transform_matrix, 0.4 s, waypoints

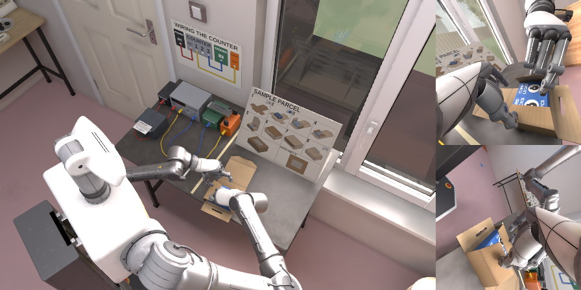R 450 14 77, 27 44 -85, -69 71 15, 46, tips 12 9 134, 16 94 135, 7 47 80, -11 43 71. L 494 82 66, 17 -37 -91, -79 50 -35, 47, tips 12 -8 130, 16 -94 134, 6 -47 80, -11 -44 71. Base. Camera 51 -558 1463, 33 47 -82, 79 -62 -4
right matrix: -0.669 -0.691 0.274 0.450 -0.549 0.707 0.445 0.014 -0.501 0.147 -0.853 0.077; gripper: 0.046; thumb: 0.012 0.009 0.134; index: 0.016 0.094 0.135; middle: 0.007 0.047 0.080; ring: -0.011 0.043 0.071
left matrix: -0.583 -0.793 0.174 0.494 -0.785 0.496 -0.371 0.082 0.208 -0.353 -0.912 0.066; gripper: 0.047; thumb: 0.012 -0.008 0.130; index: 0.016 -0.094 0.134; middle: 0.006 -0.047 0.080; ring: -0.011 -0.044 0.071
base: 0.000 0.000 0.000

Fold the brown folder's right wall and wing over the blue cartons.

right matrix: -0.669 -0.691 0.272 0.450 -0.549 0.707 0.445 0.016 -0.500 0.148 -0.853 0.074; thumb: 0.012 0.009 0.133
left matrix: -0.585 -0.791 0.180 0.493 -0.783 0.491 -0.382 0.081 0.213 -0.365 -0.906 0.057; gripper: 0.056; thumb: 0.010 0.002 0.130; index: 0.017 -0.093 0.134
